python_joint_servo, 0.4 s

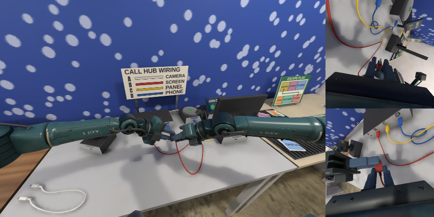R joints 91 69 -103 128 -106 33 62, 435 -141 134, 44 60 -67, 20 -79 -57, 19. L joints 86 21 -99 96 -83 25 -100, 461 -128 134, 12 -81 -57, 15 -55 82, 21. Torso joints 354. Base. Camera 117 -18 504, 83 -17 -53, -20 -98 0
right.servo_j([1.588, 1.205, -1.799, 2.241, -1.844, 0.575, 1.081])
right.gripper.move(0.019)
left.servo_j([1.503, 0.372, -1.729, 1.683, -1.450, 0.441, -1.749])
left.gripper.move(0.021)
torso.move(0.354)
base.move(0.000, 0.000, 0.000)

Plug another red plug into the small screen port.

right.servo_j([1.596, 1.207, -1.795, 2.243, -1.832, 0.583, 1.077])
right.gripper.move(0.000)
left.servo_j([1.629, 0.558, -1.762, 1.854, -1.401, 0.499, -1.668])
torso.move(0.351)
